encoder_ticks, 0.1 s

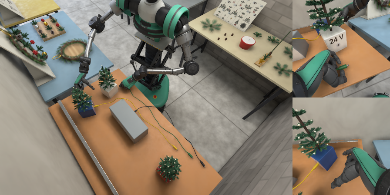R joints 57 34 -65 74 -136 26 -99, 672 -78 845, 21 71 -67, 95 -30 -1, 71, tips 15 -12 123, 15 106 124, 6 43 74, -10 41 66, -21 39 59. L joints 19 45 -46 118 32 -47 51, 413 49 780, -10 -44 -89, -98 21 0, 11, tips 18 -29 106, 17 -66 107, 6 -43 74, -10 -40 66, -21 -39 59. Torso joints 258. Base. Camera 890 621 1776, -42 -31 -85, -62 78 2
2700,2435,1304,2895,502,2342,916,71,15,-12,123,15,106,124,6,43,74,-10,41,66,-21,39,59,2264,2560,1528,3385,2412,1511,2629,11,18,-29,106,17,-66,107,6,-43,74,-10,-40,66,-21,-39,59,258,0,0,2048

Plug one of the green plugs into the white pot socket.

2701,2434,1303,2893,503,2341,915,71,15,-12,123,15,105,124,6,43,74,-10,41,66,-21,39,59,2260,2554,1524,3372,2405,1522,2626,13,18,-27,106,17,-67,108,6,-43,75,-10,-40,66,-21,-40,59,258,0,0,2048
